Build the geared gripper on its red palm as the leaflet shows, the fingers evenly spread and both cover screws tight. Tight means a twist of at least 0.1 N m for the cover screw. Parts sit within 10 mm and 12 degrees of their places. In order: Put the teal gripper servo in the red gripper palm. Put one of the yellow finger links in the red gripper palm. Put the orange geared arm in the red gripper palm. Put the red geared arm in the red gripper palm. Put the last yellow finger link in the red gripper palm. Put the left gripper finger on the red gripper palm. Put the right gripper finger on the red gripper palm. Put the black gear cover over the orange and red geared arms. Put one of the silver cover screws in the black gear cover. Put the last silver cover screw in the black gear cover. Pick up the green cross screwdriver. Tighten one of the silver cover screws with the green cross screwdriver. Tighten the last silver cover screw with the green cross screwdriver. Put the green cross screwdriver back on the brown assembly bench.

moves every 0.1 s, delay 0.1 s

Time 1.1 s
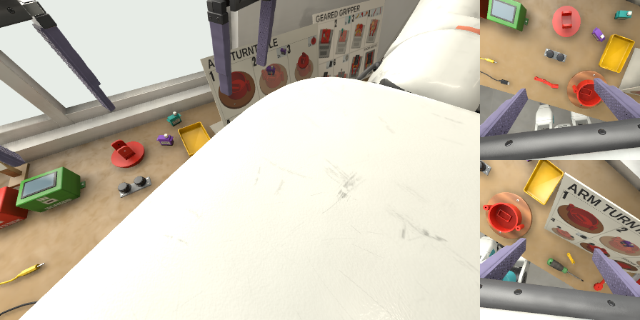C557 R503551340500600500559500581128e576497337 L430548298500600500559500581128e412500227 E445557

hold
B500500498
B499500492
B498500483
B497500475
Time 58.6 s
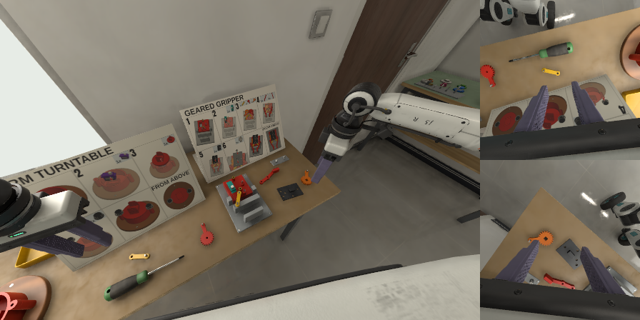C549 R568614337500600499441499419080e621541283 L415603277500600500408500462045e362543224 E490549

R504524516501530500500
R502518512501523500500
R501512508501515500500
R501505504501507500500
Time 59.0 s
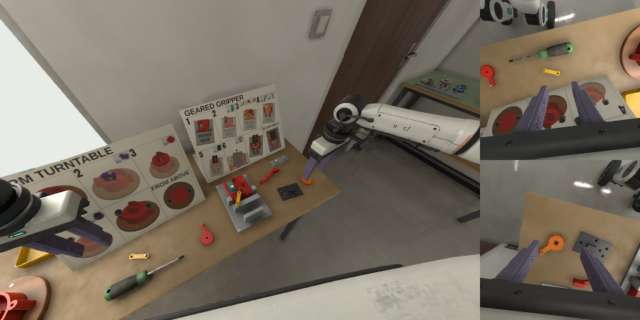C549 R570624343500600500414500449080e618545286 L415603277500600500408500462045e362543224 E490549

R501501501500502500500
R500500500
hold
R500502501500500500477
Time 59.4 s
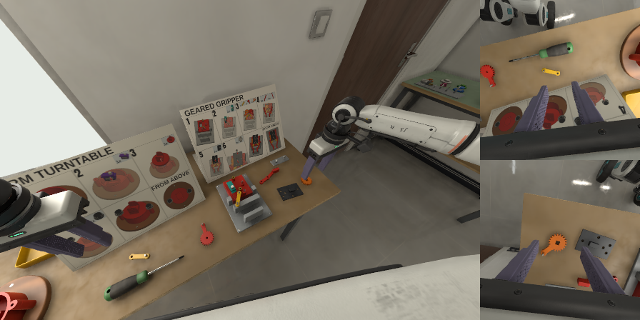C549 R570625344500600500412500453080e617546286 L415603277500600500408500462045e362543224 E490549

R500511503
R500523506500501500500
R500530505
R500531504501501500500
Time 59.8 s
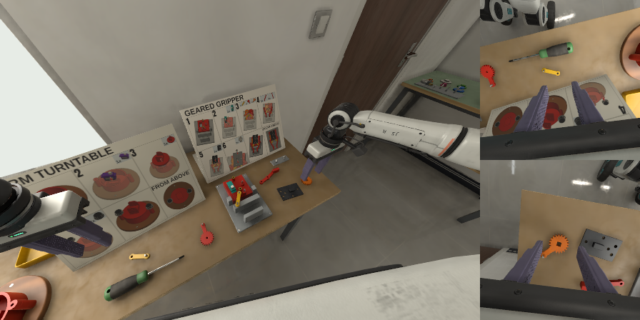C549 R570632345500600499411499454057e616548288 L415603277500600500408500462045e362543224 E490549

R500524502
R500516500
R500508500
hold
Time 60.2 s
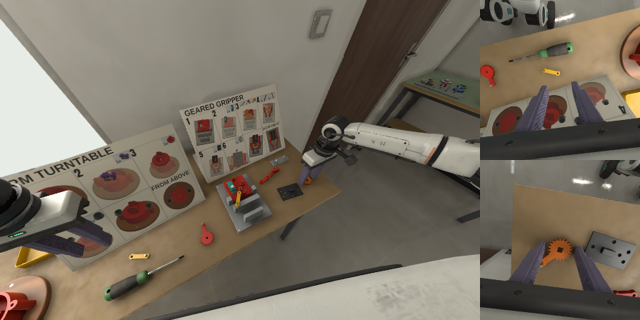C549 R570641346500600500411500454057e614552289 L415603277500600500408500462045e362543224 E490549

hold
R500499500500500500460
R500500500500500500460
R500500500500500500460
hold
R500500500500500500460
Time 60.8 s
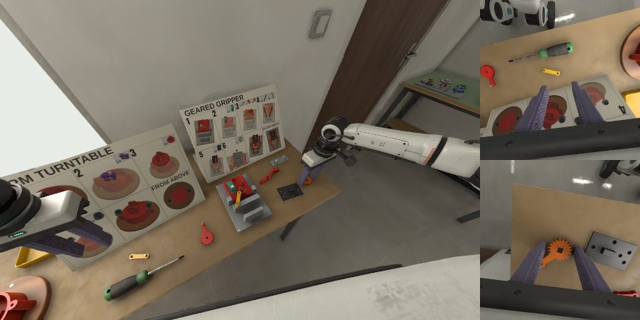C549 R570641346500600500411500454045e614552289 L415603277500600500408500462045e362543224 E490549

R500500500500500500490
R500500500500500500490
R500500500500500500490
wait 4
R500489500
R500476500e504489499
R499464500500498500500e505484499
